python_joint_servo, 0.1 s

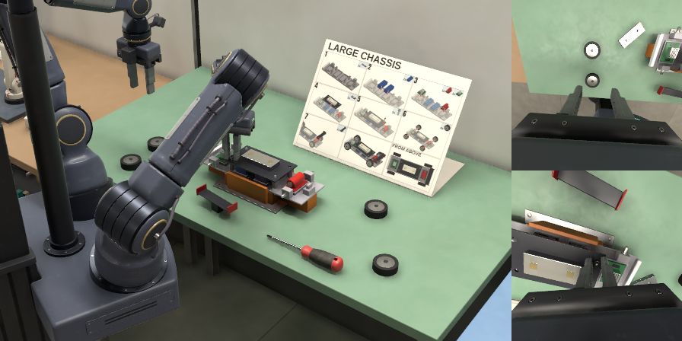R joints -23 58 28 81 -43 66 -157, 442 105 88, 0 0 -100, -68 73 0, 14. L joints 1 -8 -9 115 -22 71 19, 310 330 217, 0 0 -100, 37 -93 0, 48. Torso joints 530. Base. Camera -327 -1349 1101, 42 73 -54, 86 -51 -1
right.servo_j([-0.394, 1.014, 0.486, 1.419, -0.745, 1.158, -2.736])
right.gripper.move(0.014)
left.servo_j([0.016, -0.134, -0.157, 2.008, -0.387, 1.231, 0.327])
left.gripper.move(0.048)
torso.move(0.530)
base.move(0.000, 0.000, 0.000)

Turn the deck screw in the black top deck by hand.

right.servo_j([-0.395, 1.015, 0.486, 1.419, -0.744, 1.159, -2.734])
right.gripper.move(0.000)
